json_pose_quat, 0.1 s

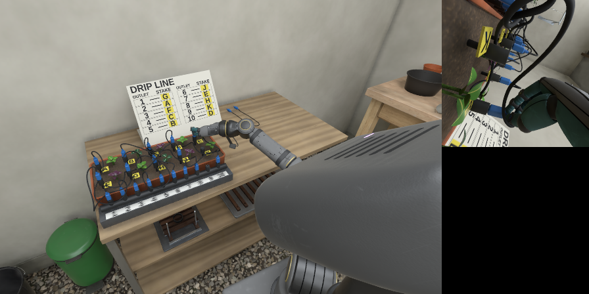R 689 75 993, 88 32 -35, -23 93 28, 0, tips 11 36 103, 19 45 105, 4 44 104. Base. Camera -78 302 1544, 71 -32 -63, -41 -91 0
{"arm": {"position": [0.689, 0.075, 0.993], "rotation": [0.540, -0.020, 0.821, 0.183], "gripper": 0.000, "thumb": [0.011, 0.036, 0.103], "index": [0.019, 0.045, 0.105], "middle": [0.004, 0.044, 0.104]}, "base": [0.000, 0.000, 0.000]}

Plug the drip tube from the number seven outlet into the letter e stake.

{"arm": {"position": [0.691, 0.076, 0.989], "rotation": [0.537, -0.023, 0.824, 0.180], "thumb": [0.014, 0.040, 0.102], "index": [0.017, 0.041, 0.104], "middle": [0.003, 0.042, 0.105]}}
